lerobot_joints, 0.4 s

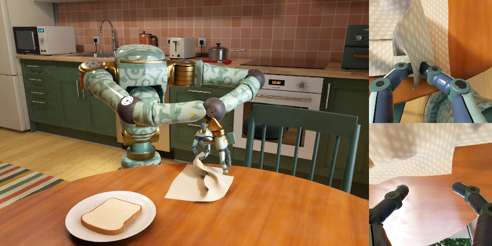R joints 80 -15 -66 50 56 -83 -85, 485 172 41, 16 22 -96, -81 58 0, 39, tips 0 -25 96, 0 25 97. L joints 92 72 -111 137 35 -33 143, 367 120 33, 51 -53 -68, -63 -77 12, 0, tips 0 -7 93, 0 -12 95. Torso joints 241. Camera 1219 -195 417, -91 29 -29, 31 95 0
{"right_j1.pos": 80.3, "right_j2.pos": -15.3, "right_j3.pos": -66.5, "right_j4.pos": 50.2, "right_j5.pos": 56.0, "right_j6.pos": -82.8, "right_j7.pos": -85.4, "right_grip.pos": 47, "right_thumb_x.pos": 0.0, "right_thumb_y.pos": -25.5, "right_thumb_z.pos": 96.0, "right_index_x.pos": 0.0, "right_index_y.pos": 24.8, "right_index_z.pos": 96.7, "left_j1.pos": 91.5, "left_j2.pos": 72.1, "left_j3.pos": -110.7, "left_j4.pos": 137.2, "left_j5.pos": 34.9, "left_j6.pos": -32.8, "left_j7.pos": 143.4, "left_grip.pos": 0, "left_thumb_x.pos": 0.0, "left_thumb_y.pos": -7.0, "left_thumb_z.pos": 93.2, "left_index_x.pos": 0.0, "left_index_y.pos": -12.0, "left_index_z.pos": 95.3, "t1.pos": 240.7}

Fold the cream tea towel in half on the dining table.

{"right_j1.pos": 77.6, "right_j2.pos": -17.3, "right_j3.pos": -67.9, "right_j4.pos": 44.0, "right_j5.pos": 55.0, "right_j6.pos": -79.1, "right_j7.pos": -88.9, "right_grip.pos": 48, "right_thumb_x.pos": 0.0, "right_thumb_y.pos": -26.0, "right_thumb_z.pos": 96.3, "right_index_x.pos": 0.0, "right_index_y.pos": 24.4, "right_index_z.pos": 96.8, "left_j1.pos": 91.6, "left_j2.pos": 72.1, "left_j3.pos": -110.7, "left_j4.pos": 137.1, "left_j5.pos": 35.1, "left_j6.pos": -32.8, "left_j7.pos": 143.3, "left_grip.pos": 0, "left_thumb_x.pos": 0.0, "left_thumb_y.pos": -27.5, "left_thumb_z.pos": 72.7, "left_index_x.pos": 0.0, "left_index_y.pos": 23.1, "left_index_z.pos": 65.2, "t1.pos": 240.7}
